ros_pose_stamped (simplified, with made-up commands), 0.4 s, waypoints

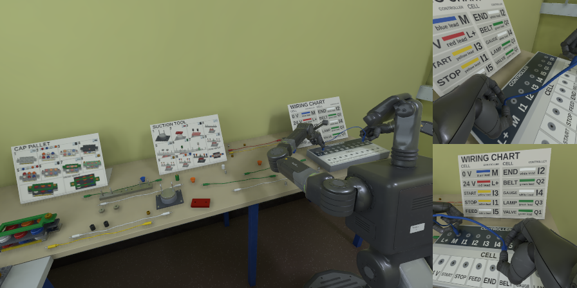R 543 -338 902, 6 64 -77, 100 -9 0, 2, tips 18 34 106, 18 56 108, 7 45 63, -10 43 56, -22 42 51. L 608 -145 857, -30 -51 -81, -86 51 0, 0, tips 18 -36 106, 19 -56 108, 7 -44 74, -10 -41 66, -21 -39 60. Base. Camera -366 682 1496, 87 -15 -46, -21 -98 -6
right_pose: {position: {x: 0.5426, y: -0.3384, z: 0.9022}, orientation: {x: -0.694, y: -0.634, z: -0.254, w: 0.229}}
right_gripper: {position: 0.0018}
right_thumb: {thumb_x: 0.0177, thumb_y: 0.0340, thumb_z: 0.1063}
right_index: {index_x: 0.0185, index_y: 0.0564, index_z: 0.1080}
right_middle: {middle_x: 0.0067, middle_y: 0.0452, middle_z: 0.0625}
right_ring: {ring_x: -0.0101, ring_y: 0.0428, ring_z: 0.0556}
right_little: {little_x: -0.0219, little_y: 0.0416, little_z: 0.0510}
left_pose: {position: {x: 0.6082, y: -0.1452, z: 0.8572}, orientation: {x: 0.469, y: -0.827, z: 0.155, w: 0.269}}
left_gripper: {position: 0.0000}
left_thumb: {thumb_x: 0.0177, thumb_y: -0.0362, thumb_z: 0.1065}
left_index: {index_x: 0.0186, index_y: -0.0559, index_z: 0.1078}
left_middle: {middle_x: 0.0065, middle_y: -0.0436, middle_z: 0.0744}
left_ring: {ring_x: -0.0100, ring_y: -0.0406, ring_z: 0.0663}
left_little: {little_x: -0.0211, little_y: -0.0391, little_z: 0.0596}
base: {forward: 0.0000, left: 0.0000, turn_left: 0.000}

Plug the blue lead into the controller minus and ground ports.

right_gripper: {position: 0.0001}
right_thumb: {thumb_x: 0.0176, thumb_y: 0.0370, thumb_z: 0.1043}
right_index: {index_x: 0.0195, index_y: 0.0508, index_z: 0.1050}
right_middle: {middle_x: 0.0067, middle_y: 0.0447, middle_z: 0.0628}
right_ring: {ring_x: -0.0106, ring_y: 0.0426, ring_z: 0.0556}
right_little: {little_x: -0.0215, little_y: 0.0415, little_z: 0.0511}
left_pose: {position: {x: 0.6075, y: -0.1447, z: 0.8480}, orientation: {x: 0.474, y: -0.824, z: 0.154, w: 0.272}}
left_thumb: {thumb_x: 0.0181, thumb_y: -0.0411, thumb_z: 0.1035}
left_index: {index_x: 0.0197, index_y: -0.0489, index_z: 0.1044}
left_middle: {middle_x: 0.0065, middle_y: -0.0436, middle_z: 0.0724}
left_ring: {ring_x: -0.0100, ring_y: -0.0406, ring_z: 0.0643}
left_little: {little_x: -0.0211, little_y: -0.0391, little_z: 0.0576}
base: {forward: 0.0000, left: 0.0002, turn_left: 0.000}
